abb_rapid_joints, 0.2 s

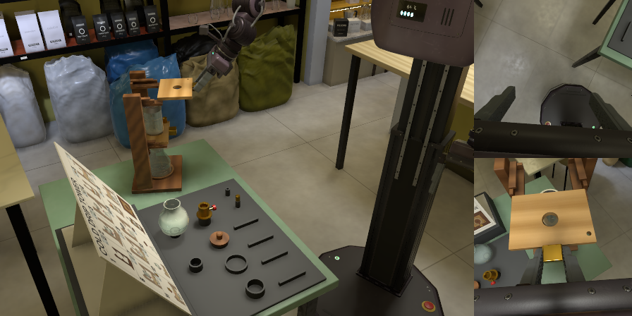R joints 66 123 -109 127 -17 -36 120, 287 -568 322, 43 -47 -77, -73 -68 0, 27. L joints -55 22 -14 144 18 -67 8, 254 198 255, 34 -1 -94, 0 -100 1, 110. Torso joints 901. Base. Camera 1144 289 866, -64 -53 -56, -63 77 0
T_ROB_R: MoveAbsJ [66.4,122.6,-108.8,126.8,-17.0,-36.4,120.5], vmax, fine, tool0;
T_ROB_R: g_MoveTo 27.3;
T_ROB_L: MoveAbsJ [-54.7,22.2,-13.7,143.5,18.2,-66.6,7.9], vmax, fine, tool0;
T_ROB_L: g_MoveTo 110.0;
Set_torso [901.1];
Set_base [0.0,0.0,0.0];

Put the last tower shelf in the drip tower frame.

T_ROB_R: MoveAbsJ [66.7,121.7,-108.8,126.3,-17.6,-37.0,121.6], vmax, fine, tool0;
T_ROB_R: g_MoveTo 0.0;
T_ROB_L: MoveAbsJ [-54.7,22.1,-13.7,143.5,18.1,-66.5,7.9], vmax, fine, tool0;
Set_base [-0.1,0.1,0.0];
